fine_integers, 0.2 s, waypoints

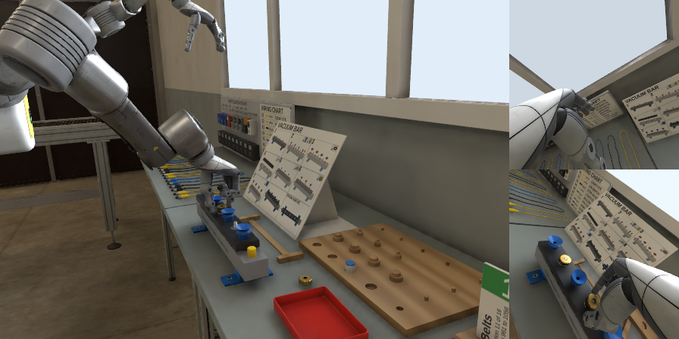R 495 -417 96, -1 0 -100, 97 24 0, 21, tips 14 25 134, 16 77 135, 7 47 78, -11 44 71. L 673 -30 506, 0 0 -100, -100 0 0, 104, tips 9 10 133, 25 -112 135, 6 -113 135, -11 -113 131. Camera 85 -1242 415, 51 82 -24, 84 -54 -5
49544,-41671,9576,-19286,-24735,36,2062,1440,2513,13399,1616,7691,13538,684,4700,7780,-1062,4352,7057,67338,-2991,50604,22212,-22215,-44,10370,877,991,13309,2492,-11246,13485,649,-11256,13531,-1138,-11317,13131

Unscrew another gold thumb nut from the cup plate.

49603,-41616,9529,-23882,-20484,7,2089,1413,2559,13396,1606,7570,13530,662,4705,7923,-1062,4365,7145,67376,-2973,50574,22214,-22215,-43,10370,877,991,13309,2492,-11246,13485,649,-11256,13531,-1138,-11317,13131
